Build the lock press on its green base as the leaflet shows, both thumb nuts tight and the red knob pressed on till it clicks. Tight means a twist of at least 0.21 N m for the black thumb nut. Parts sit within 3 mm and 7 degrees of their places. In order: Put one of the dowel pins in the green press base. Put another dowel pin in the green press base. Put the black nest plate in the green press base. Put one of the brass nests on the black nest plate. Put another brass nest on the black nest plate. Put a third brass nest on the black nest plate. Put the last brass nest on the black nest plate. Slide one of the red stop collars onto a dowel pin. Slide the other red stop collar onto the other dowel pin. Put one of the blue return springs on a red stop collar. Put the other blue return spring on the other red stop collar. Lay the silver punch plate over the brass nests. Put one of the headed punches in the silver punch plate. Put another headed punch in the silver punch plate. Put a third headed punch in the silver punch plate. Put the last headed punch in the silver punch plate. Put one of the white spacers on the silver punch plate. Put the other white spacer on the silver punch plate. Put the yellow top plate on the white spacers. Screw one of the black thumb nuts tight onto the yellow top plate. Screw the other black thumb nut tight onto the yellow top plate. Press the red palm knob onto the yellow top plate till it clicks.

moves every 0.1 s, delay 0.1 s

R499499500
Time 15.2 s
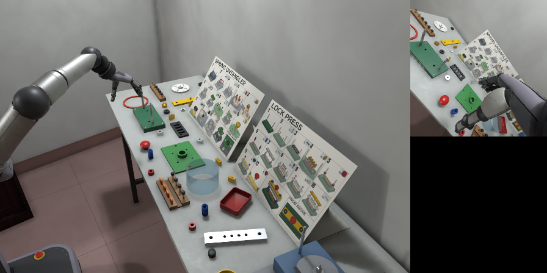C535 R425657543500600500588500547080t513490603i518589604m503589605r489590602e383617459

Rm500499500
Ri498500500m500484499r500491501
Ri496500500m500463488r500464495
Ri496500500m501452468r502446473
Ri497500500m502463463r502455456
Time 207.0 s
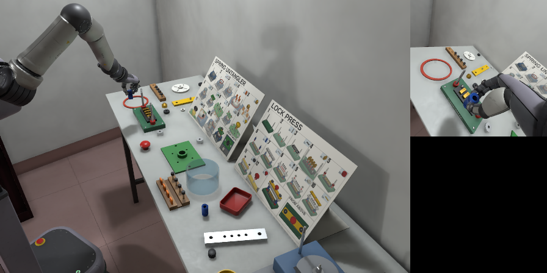C535 R414680600484597519577500564015t512523605i520550606m505551605r492536547e397581529

hold
hold
hold
hold
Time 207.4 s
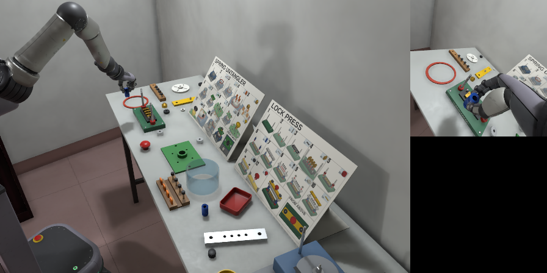C535 R413680601484597520577500564015t512523605i520550606m505551605r492536547e397581530

R497499501500500500500
hold
hold
R500499501
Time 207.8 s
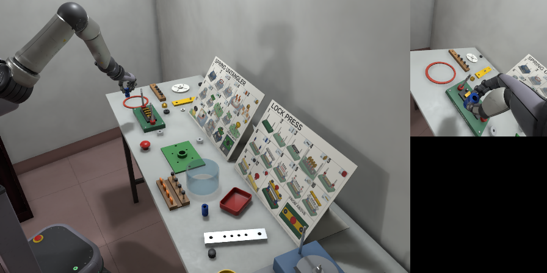C535 R412680602483597520577500564015t512523605i520550606m505551605r492536547e397581530

R504496510500497499500
R509493521500493499500
R516489534499489498500
R520487544499486498500
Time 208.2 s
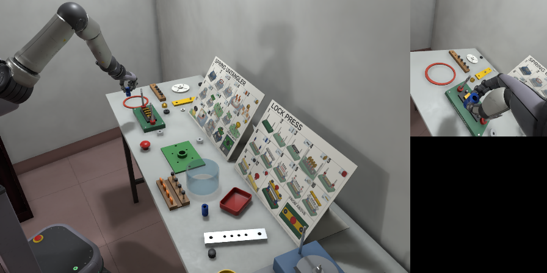C535 R414679605483597519574500567015t512523605i520550606m505551605r492536547e394581534

R523485550499484498500
R522486550500484498500
R516497539500488498500
R509510524500492498500
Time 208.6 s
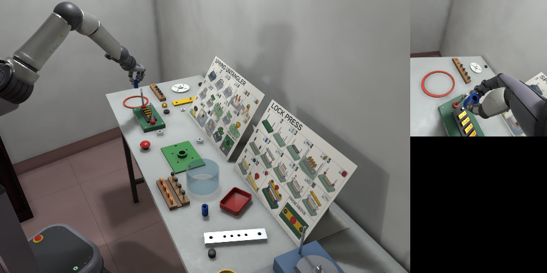C535 R422675622482597515561499579015t512523605i520550606m505551605r492536547e387587546

R504514511
Rm500499500r499501500
hold
hold
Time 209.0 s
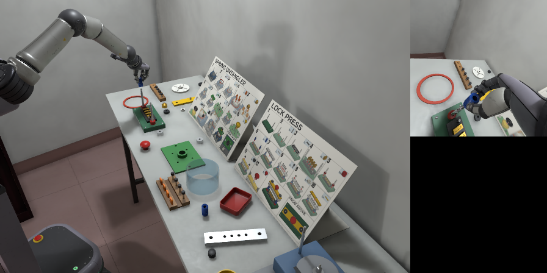C535 R423679624482597514558499581015t512523605i520550606m505551605r491536547e388591549

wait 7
R498498500
hold
hold
hold
hold
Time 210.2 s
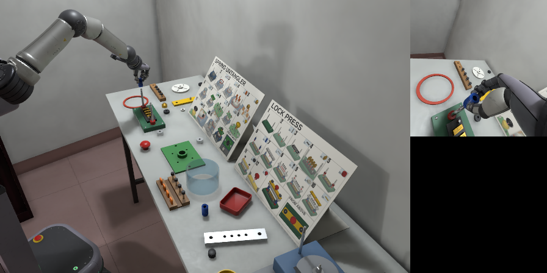C535 R423679624483597514558499581015t512523605i520550606m505551605r491537547e388591549

R499501499
R499504499
R500506499
R500507499
R500506500501500500500
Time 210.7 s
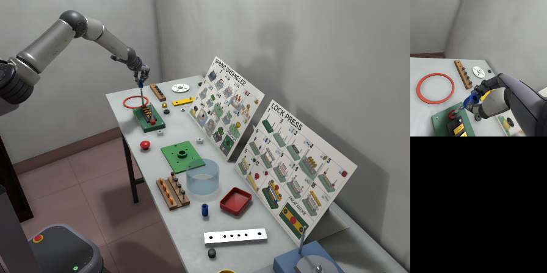C535 R424681624483597514558499581015t512523605i520550606m505551605r491537547e389592549

R499507500
R498507500
R498507499
R499507499
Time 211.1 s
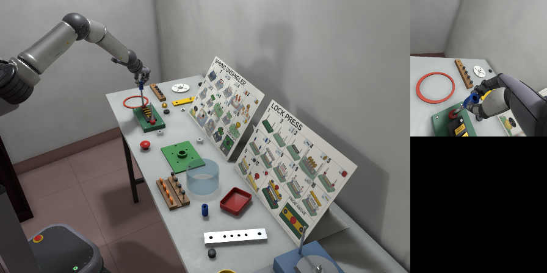C535 R423683624483597515558498581015t512523605i520550606m505551605r491537547e391594548

R499506499
R499507500
R498507500
R498507500
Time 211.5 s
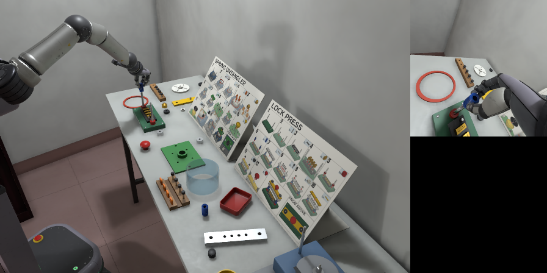C535 R424686624482597515558498581015t512523605i520550606m505551605r491537547e392596548

R499507500
R499506499
hold
hold
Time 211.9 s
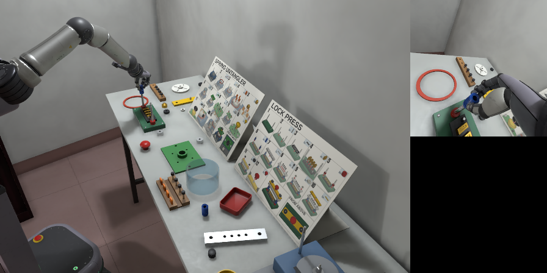C535 R424688624482597515558498581015t512523605i520550606m505551605r491537547e393598548

hold
hold
R499502500t502513496m500495497
R499511500t502515496i499490497m500494497
R499519500
